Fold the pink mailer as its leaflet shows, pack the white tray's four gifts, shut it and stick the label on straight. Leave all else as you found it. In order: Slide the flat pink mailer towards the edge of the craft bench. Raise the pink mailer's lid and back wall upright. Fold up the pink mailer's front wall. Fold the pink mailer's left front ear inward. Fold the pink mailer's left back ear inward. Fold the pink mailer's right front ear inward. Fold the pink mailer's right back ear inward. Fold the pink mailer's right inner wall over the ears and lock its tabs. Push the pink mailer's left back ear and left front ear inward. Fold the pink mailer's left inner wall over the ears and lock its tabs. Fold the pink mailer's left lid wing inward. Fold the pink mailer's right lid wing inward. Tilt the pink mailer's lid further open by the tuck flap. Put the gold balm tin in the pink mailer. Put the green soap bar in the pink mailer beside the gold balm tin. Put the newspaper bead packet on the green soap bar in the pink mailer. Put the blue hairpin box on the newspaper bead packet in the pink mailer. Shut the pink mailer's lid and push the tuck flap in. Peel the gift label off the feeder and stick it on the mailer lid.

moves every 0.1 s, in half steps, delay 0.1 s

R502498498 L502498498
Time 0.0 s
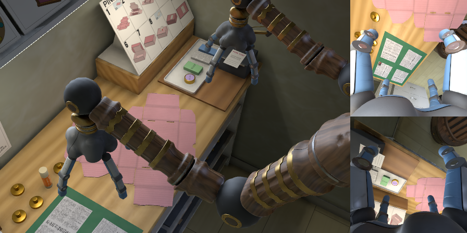C550 R556747521500600500428500431195t500390679i609500679m500609679r391500679e634699455 L454739405500600500572500569196t500610679i610500679m500390679r390500679e542701359

R489492514501506504500
R465480538502516509500
R450470553504520511500 L502498500
R445468556503522513500
R447466556505522513500
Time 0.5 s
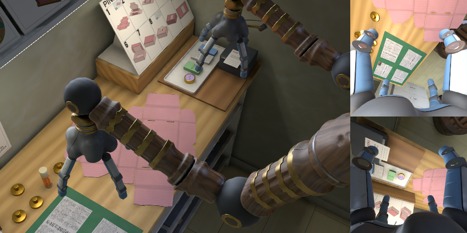C550 R547743529494600502420497440195t500390679i609500679m500609679r391500679e629696460 L454739405501600500573500569196t500610679i610500679m500390679r390500679e542701359

R449464557505522513500
R450464555505522515500
R450466553505522515500
R450466553505522513500
R452464555505524513500
